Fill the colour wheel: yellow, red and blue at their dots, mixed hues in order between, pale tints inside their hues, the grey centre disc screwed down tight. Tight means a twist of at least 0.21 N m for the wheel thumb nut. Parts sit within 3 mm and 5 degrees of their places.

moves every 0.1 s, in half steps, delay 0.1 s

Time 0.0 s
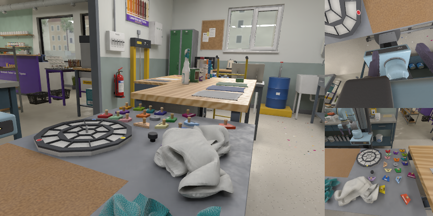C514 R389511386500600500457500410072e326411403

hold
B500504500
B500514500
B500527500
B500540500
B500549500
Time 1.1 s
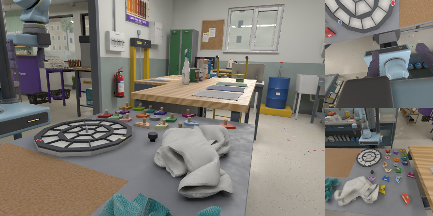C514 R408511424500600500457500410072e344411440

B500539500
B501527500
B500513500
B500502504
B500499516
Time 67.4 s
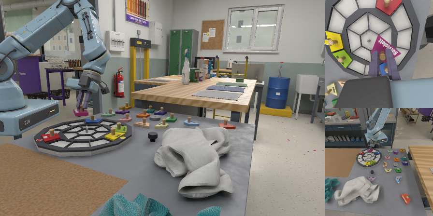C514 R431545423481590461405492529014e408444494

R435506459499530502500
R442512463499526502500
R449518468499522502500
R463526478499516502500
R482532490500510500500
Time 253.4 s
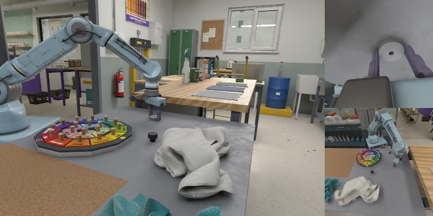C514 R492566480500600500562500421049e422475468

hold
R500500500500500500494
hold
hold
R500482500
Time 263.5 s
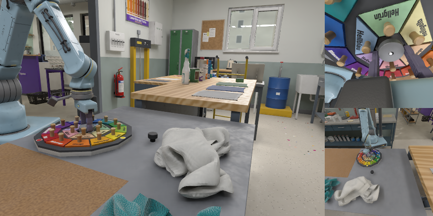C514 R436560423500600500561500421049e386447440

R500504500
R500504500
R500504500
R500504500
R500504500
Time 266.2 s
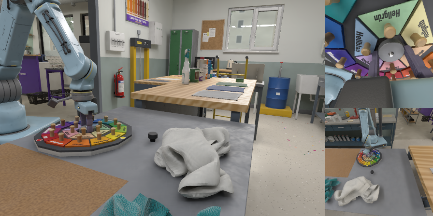C514 R436561423500600500561500421048e387447440

R497504495
R497504497500500500500
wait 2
R498504499
R498504501
hold
R500504500
R502504501
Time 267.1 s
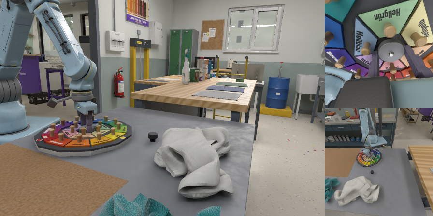C514 R436561423500600500562500421049e387447440

R503504503
R504504501
R503504497
hold
R502504499
R501504498
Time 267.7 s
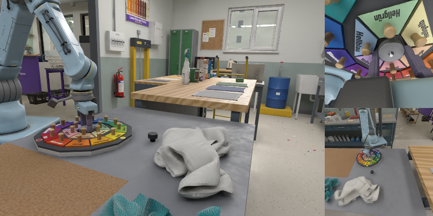C514 R436561423500600500562500421049e387447440

R501504496
hold
R501504498
hold
R501504496500502500500
R499504496500504500500
R499504498500502500500
R501504498500496500500
R501504496500492500500
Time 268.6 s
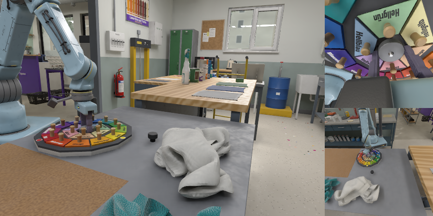C514 R436561423500600500561500421049e387447440

R499504498500496500500
R501504498500504500500
R502504499500508500500
hold
R501504496500498500500
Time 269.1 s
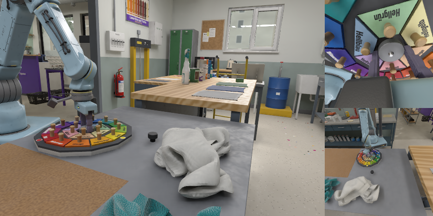C514 R436561423500600500561500421049e387447440

R501504496500492500500
hold
R501504498500502500500
R501504496500508500500
hold
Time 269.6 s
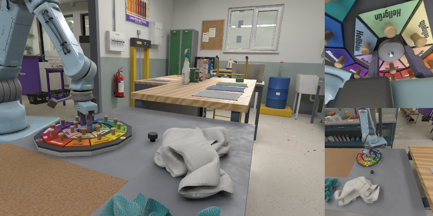C514 R436561423500600500562500421049e387447440

R501504498500500500500
R499504498500494500500
R499504498500494500500
hold
R500504500500506500500
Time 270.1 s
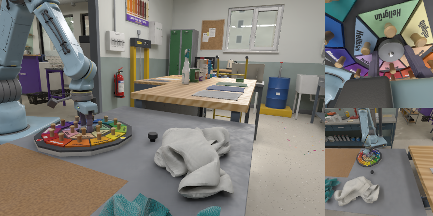C514 R436561423500600500563500422049e387447439

R502504501500508500500
R500504500500502500500
R502504501500496500500
R502504501500494500500
hold
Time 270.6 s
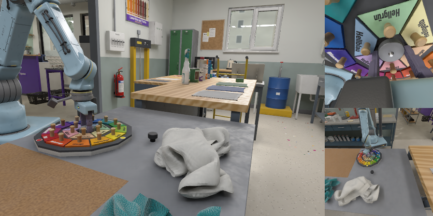C514 R436561423500600500562500421049e387447440

R502504499500502500500
R502504499500506500500
R503504497
R503504497500498500500
R501504496500492500500
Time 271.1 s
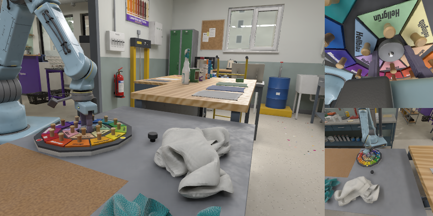C514 R436561423500600500561500420048e387447440

R500504494
R502504494500502500500
R501504496500508500500
R499504498
hold
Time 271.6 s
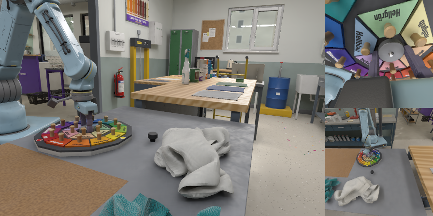C514 R436561423500600500561500421048e387447440

R496504499500498500500
R498504501
R498504501499498502500
R499506502499498502500
R499504502500496500500
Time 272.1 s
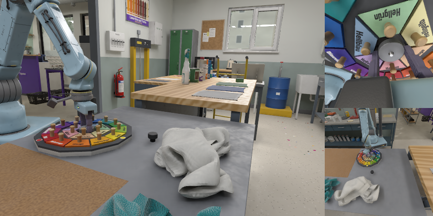C514 R436561423500600500562500422049e387447440

R499504504500494500500
R499504504500494500500
hold
R501506504500502500500
R503504505500506500500
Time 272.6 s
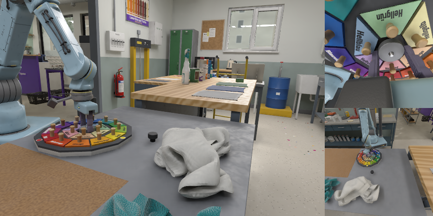C514 R436561423500600500564500424049e387447440

hold
R503504503500496500500
R505504504502492501500
R506504502
hold
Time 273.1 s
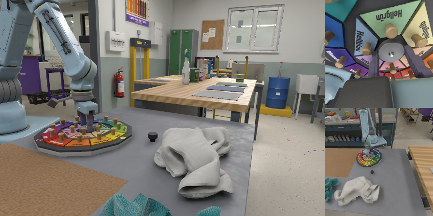C514 R436561423500600500564500423048e387447440

R506504502
hold
R504504501500500500500
R502504501500504500500
R500504500
R498504499500504500500
R496504499
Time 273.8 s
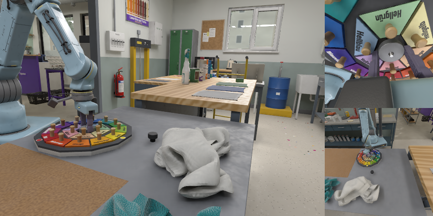C514 R436561423500600500563500422048e387447440

R496504499500500500500
hold
hold
R498504499500504500500
R498506501500508500500
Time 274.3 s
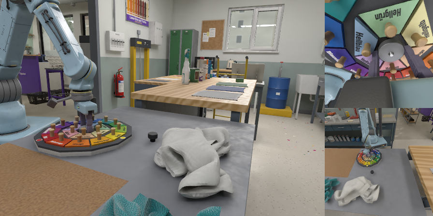C514 R436561423500600500562500422048e387447440

hold
R496504499499500502500
R496504499499496502500
R496504501
R494504500500496500500
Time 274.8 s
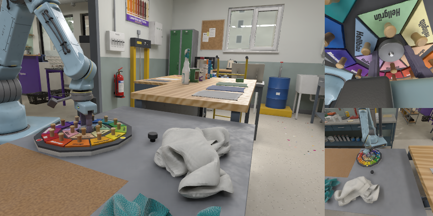C514 R436561423500600500561500421048e387447440

R496504499500500500500
R496506499501506502500
R496506501501508502500
R494504500
R496504501
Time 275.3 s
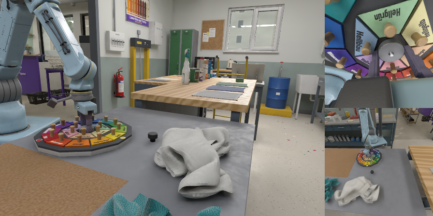C514 R436561423500600500560500420049e387447440

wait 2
R494506500
R496506501
R496504499
R496504499499498502500
hold
R496506499500496500500
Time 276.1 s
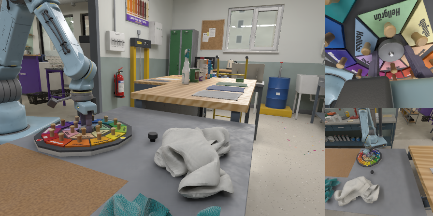C514 R436561423500600500561500421048e387447440

hold
R495504496500502500500
R497504497499506502500
R494504498499506502500
hold
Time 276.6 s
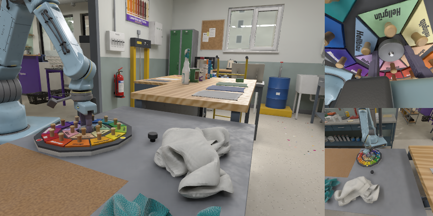C514 R436561423500600500560500420048e387447440

R494506498500500500500
R494506500
R494504500499498502500
R493504502499494502500
R495504503499498502500
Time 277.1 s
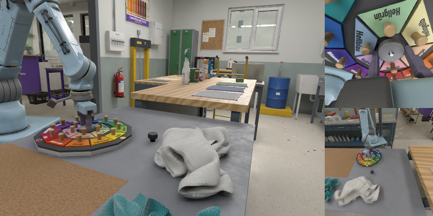C514 R435561423500600500561500421048e386447440

R497506503499504502500
R497506503502508501500
R499506502502506501500
R499504502
R499504502499498502500
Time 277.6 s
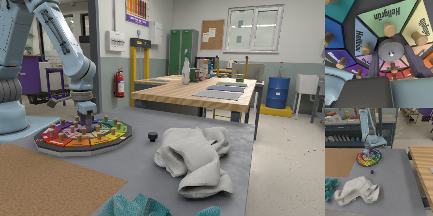C514 R436561423500600500560500420048e387447440

R500504500500494500500
R500504500500494500500
R501506498500498500500
R501504498500504500500
R499504498500508500500
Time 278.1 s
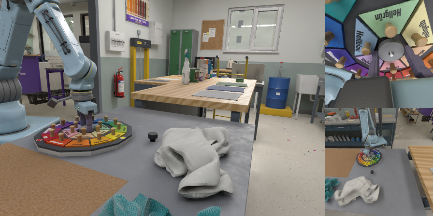C514 R436561423500600500562500421048e387447440

R497504497500504500500
R497504497500496500500
R496504499500492500500
hold
R496504501499504502500
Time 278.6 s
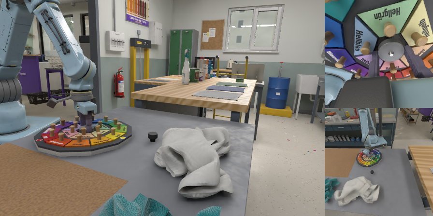C514 R435561423500600500562500421048e387447439

R498504501499508502500
R497506503
R498504501500500500500
R498504501500494500500
R499504504
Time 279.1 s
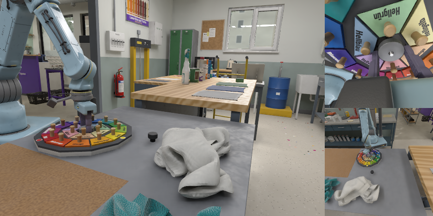C514 R435561423500600500561500421048e387447440

R499506502500500500500
R498504501500506500500
R499504502502508501500
R501504502502502501500
R499506502499494502500
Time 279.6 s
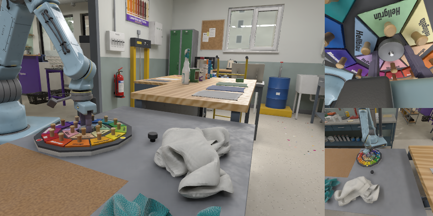C514 R436561423500600500560500420048e387447440

R499504502500494500500
hold
R500504500500504500500
R499504502500506500500
hold
